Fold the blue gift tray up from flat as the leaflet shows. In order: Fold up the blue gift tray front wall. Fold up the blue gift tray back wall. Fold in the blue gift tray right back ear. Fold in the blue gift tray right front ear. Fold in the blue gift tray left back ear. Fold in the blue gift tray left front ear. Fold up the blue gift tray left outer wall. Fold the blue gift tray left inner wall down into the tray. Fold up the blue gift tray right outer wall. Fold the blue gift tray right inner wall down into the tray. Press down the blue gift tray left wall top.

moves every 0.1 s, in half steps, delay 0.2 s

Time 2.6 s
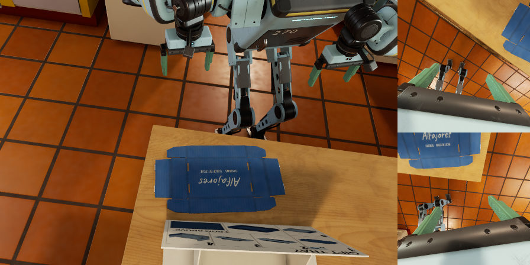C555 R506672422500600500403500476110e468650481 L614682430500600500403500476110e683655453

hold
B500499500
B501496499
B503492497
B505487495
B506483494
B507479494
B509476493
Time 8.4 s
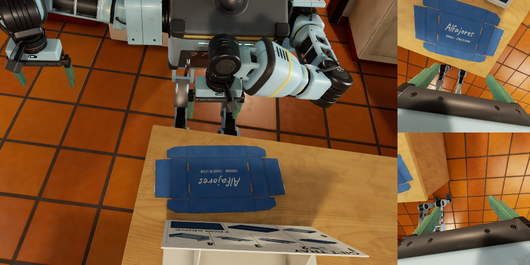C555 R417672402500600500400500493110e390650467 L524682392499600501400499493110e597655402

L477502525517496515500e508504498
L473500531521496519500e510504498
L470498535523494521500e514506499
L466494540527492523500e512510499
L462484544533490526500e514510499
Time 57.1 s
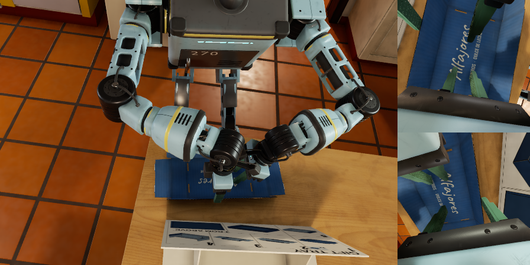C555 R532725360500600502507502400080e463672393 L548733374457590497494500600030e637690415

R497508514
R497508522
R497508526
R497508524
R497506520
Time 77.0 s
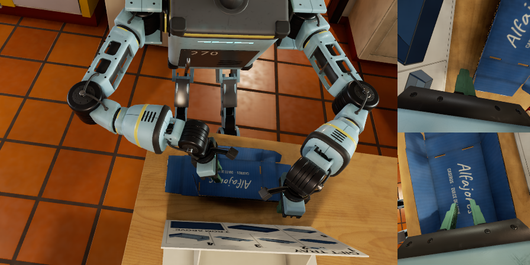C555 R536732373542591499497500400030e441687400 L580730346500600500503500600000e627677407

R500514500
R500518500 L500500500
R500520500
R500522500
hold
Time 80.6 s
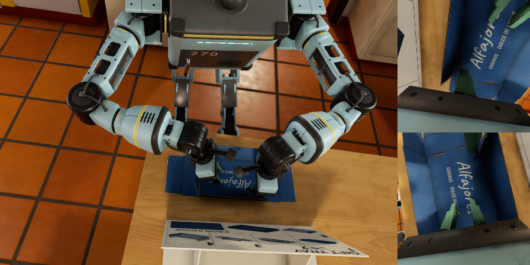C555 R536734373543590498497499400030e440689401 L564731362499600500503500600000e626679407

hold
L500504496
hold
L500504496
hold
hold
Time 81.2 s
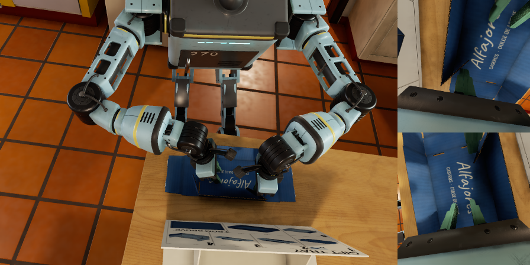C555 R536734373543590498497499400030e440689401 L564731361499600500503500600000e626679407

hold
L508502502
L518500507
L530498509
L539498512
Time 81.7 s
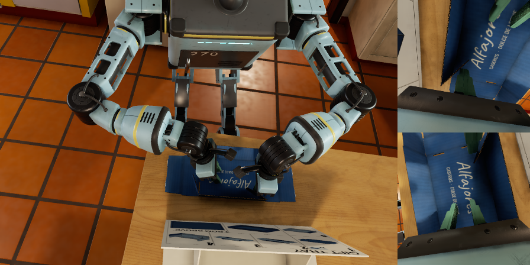C555 R536734373543590498497499400030e440689401 L565731362499600500503500600000e627679407

L545498516e545492520
L549500520
L553502520
L557504525
L553500530
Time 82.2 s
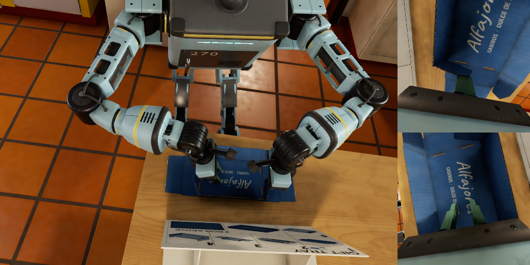C555 R536734373543590498497499400030e440689401 L575730366499600500503500600000e637678412

L548500538
L544502548
L542502554
L530502553
L518502553e533494530
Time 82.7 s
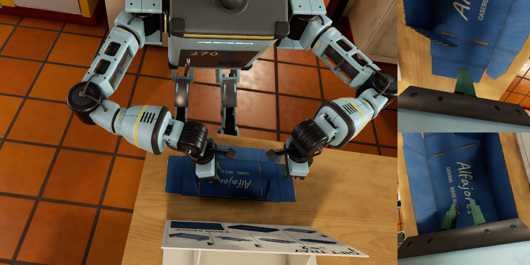C555 R536734373543590498497499400030e440689401 L588731377499600500503500600000e651679422

L506502552
L500500550
L494500544
L488502534
L475504517
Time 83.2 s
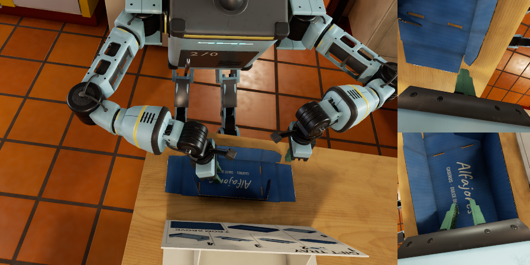C555 R536734373543590498497499400030e440689401 L592731391499600500503500600000e659678430

L466502502
L468502489
L475500481
L479500475
L481502471
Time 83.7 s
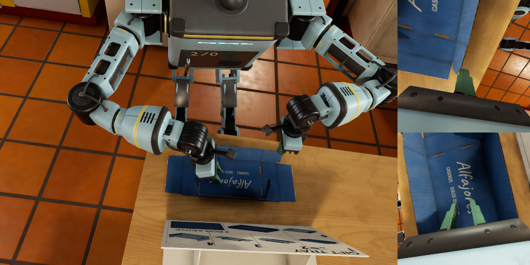C555 R536734373543590498497499400030e440689401 L586731395499600500503500600000e656679427

L481502471
L481502473
L479506475
L479508475e477496483
L479508475
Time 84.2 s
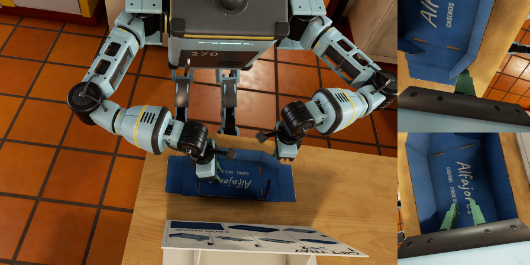C555 R536734373543590498497499400030e440689401 L581730389499600500503500600000e651679421

L479506473
L481506475
L479504481
L476504489
L476504493
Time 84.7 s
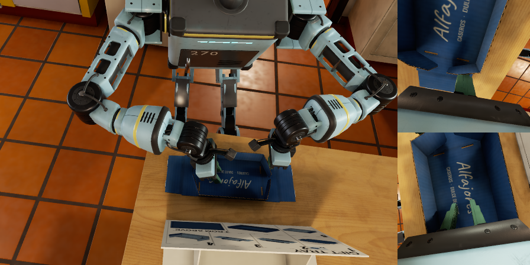C555 R536734373543590498497499400030e440688401 L576731382499600501503499600000e645679417

L478504497
L478502499
L478500505
L478500509
L481502513
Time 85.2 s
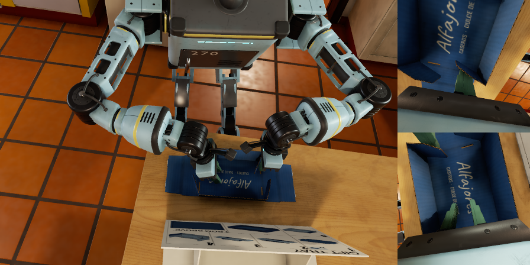C555 R536734373543590498497499400030e440688401 L570732381499600500503500600000e639680413

L485502513
L492502508
hold
hold
L510500492500494500500
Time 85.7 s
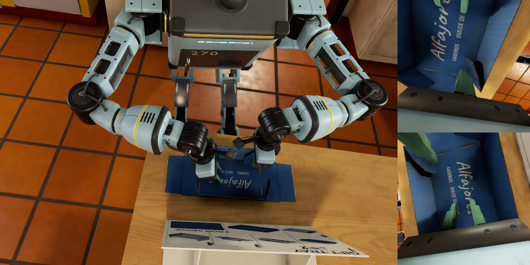C555 R536734373543590498497499400030e440688401 L565731384499600500503500600000e637680412

L519496487500488500500
L525494481500482498500
L525492479500478498500
L525486479500474500500
L525480483500470500500
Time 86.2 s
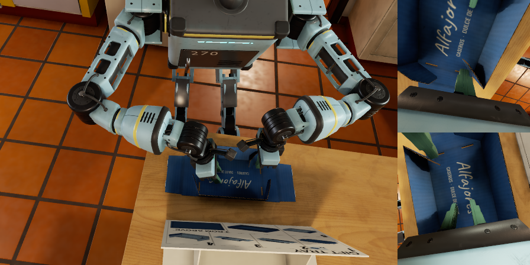C555 R536734373543590498497499400030e440688401 L568731382500600500495500600000e639680413

L525472487500466500500e516480507
L525468487500464500500
L525468487502462500500
L521476487502462500517
L515484487500462500500
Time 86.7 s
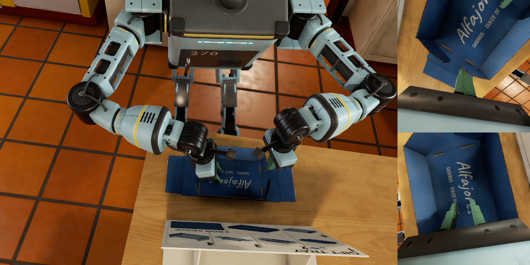C555 R536734373543590498497499400030e440688401 L575724378500600500467500594000e642676415

L511492486500464500529
L511494484500466500500
L509494484500466500521
L507496484500466500500
L507498486500466500520e500492498
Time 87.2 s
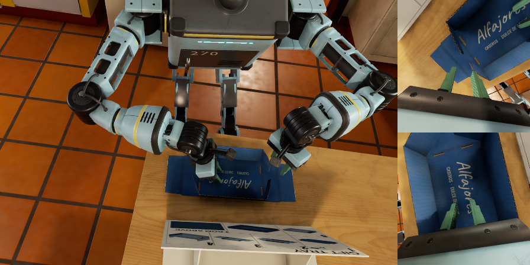C555 R536734373543590498497499400030e440688401 L579720375500600500437500578035e644675416

L507500488500466500500
L507500488500464500517
L504502490500462500500
L504504492500462500513
L504504492502462502500
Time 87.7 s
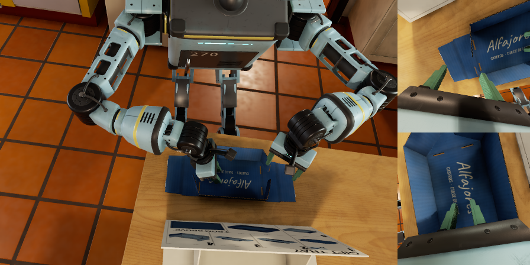C555 R536734373543590498497499400030e440689401 L581718372500600500415500553083e644674415

L504506492502462502514
L502510494500468502500
L502512496500474502500
L502514498500482502500
L500518500500488502500
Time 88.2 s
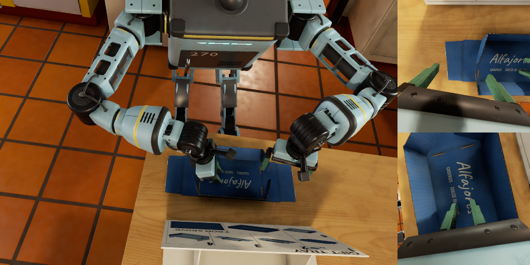C555 R536734373543590498497499400030e440689401 L581720371499600500402499521110e644675416

L500524500500490500500
L500530500502490500500e502506502
L500534498502492500500
L502534498500494500500
L502532498500496500500
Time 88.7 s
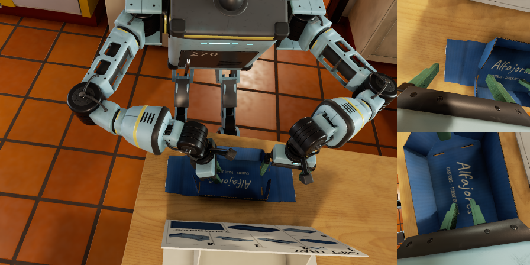C555 R536734373543590498497499400030e440689401 L582725371498600500400498508110e645677417

L500528498500496502500
L498524496500496500500
L498516496
hold
L500504498
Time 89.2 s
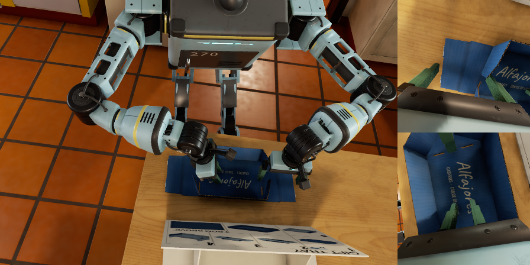C555 R536734373543590498497499400030e440689401 L582732371497600500400497504110e645681417

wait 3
L500502498
L500504498
hold
L500506498
hold
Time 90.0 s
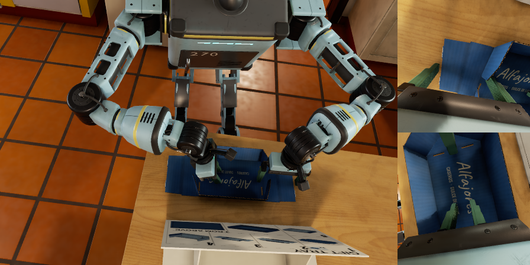C555 R536734373543590498497499400030e440689401 L582734371498600500400498503110e645681417

L500504498
L500504498
L500506498
hold
L500504498
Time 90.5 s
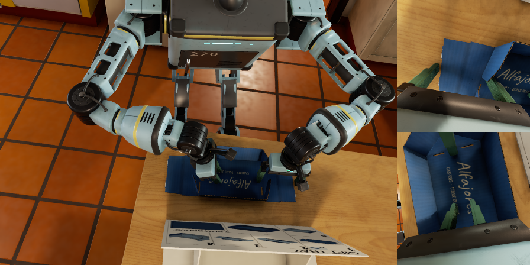C555 R536734373543590498497499400030e440689401 L582734371498600500400498503110e645682417

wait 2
L498504498
hold
L496504498
L494504498
L492504498
hold
L496506500
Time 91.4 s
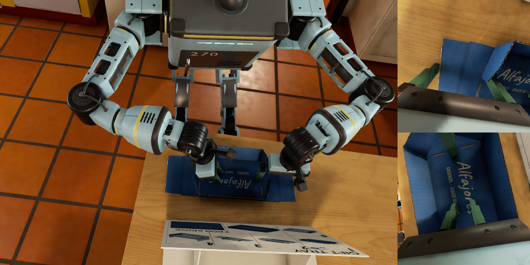C555 R536734373543590498497499400030e440689401 L581734371498600500400498503110e644682417

L496506498
L496508498
L496510498
L496514498
hold
L496516498
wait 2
L496510498
L496506498
L496502498
L494498500
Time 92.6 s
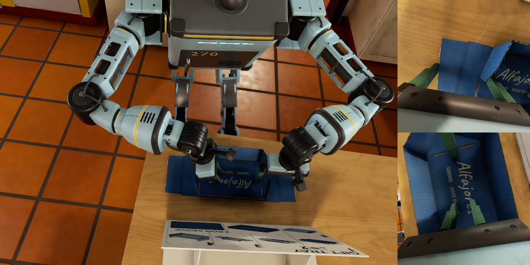C555 R536734373543590498497499400030e440689401 L581735371498600500400498503110e644682416

L494492500
L492486500
L492484500
L490484500
L490484498
L490486498
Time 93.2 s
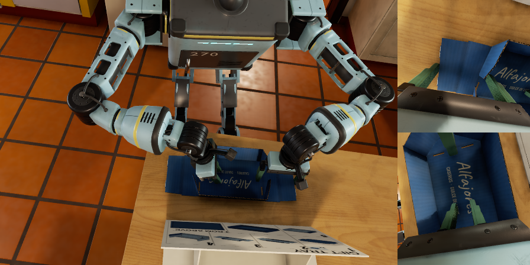C555 R536734373543590498497499400030e440689401 L580732371499600500400499503110e644681416

L498492496
hold
hold
hold
L504504498
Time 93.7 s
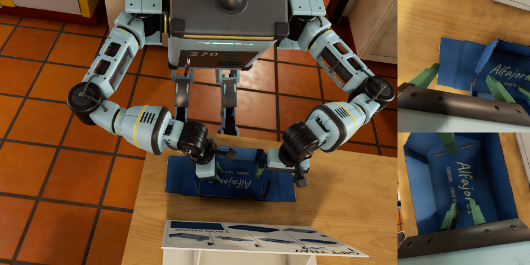C555 R536734373543590498497499400030e440689401 L579729371498600500400498504110e643680415

L508508498500498502500
L512510499
L512512501
L508512500
L504512498
L504512498e502498502
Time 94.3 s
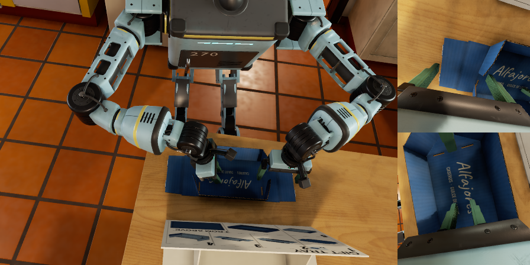C555 R536734373543590498497499400030e440689401 L581731371497600500400497503110e645681417

L502514498
L502510498
L500510500
hold
L500502498
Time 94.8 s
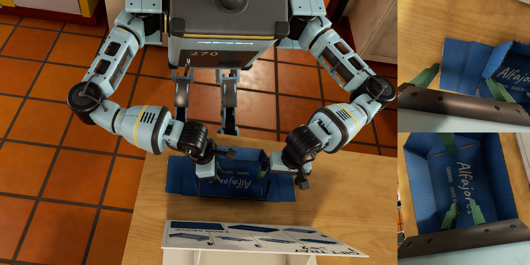C555 R536734373543590498497499400030e440689401 L582733371497600500400497503110e645681418

hold
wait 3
L500504498
hold
L500504498
L500504498
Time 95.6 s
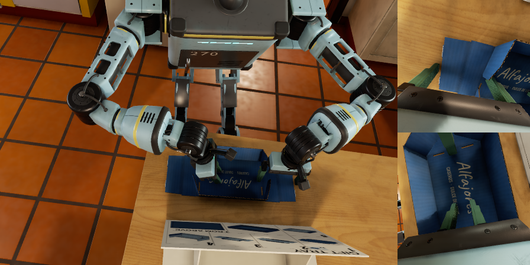C555 R536734373543590498497499400030e440689401 L582734371497600500400497503110e645682418

hold
L500504498
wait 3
L498504498
hold
L494502498
L492502498
L492502498
L494504498
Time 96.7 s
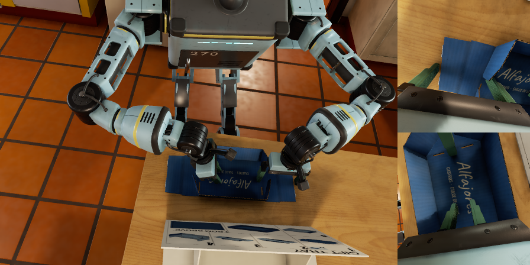C555 R536734373543590498497499400030e440689401 L581734371497600500400497503110e645682417

L494504496
hold
hold
hold
hold
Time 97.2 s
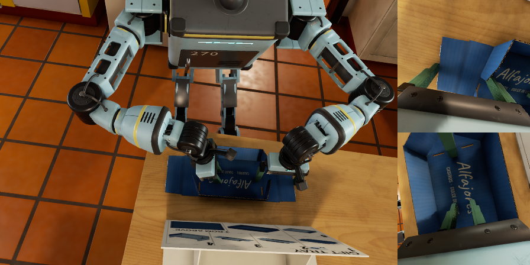C555 R536734373543590498497499400030e440689401 L581734371498600500400498502110e644682417

hold
L494500498
L496496498
L496492498
L494490498
L494488498
L492484498
L492484498
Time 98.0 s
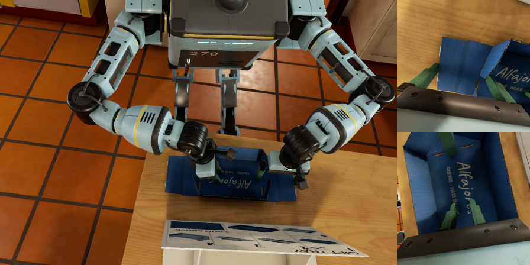C555 R536734373543590498497499400030e440689401 L581733371498600500400498502110e644681417

L492484498
hold
hold
hold
L492492498
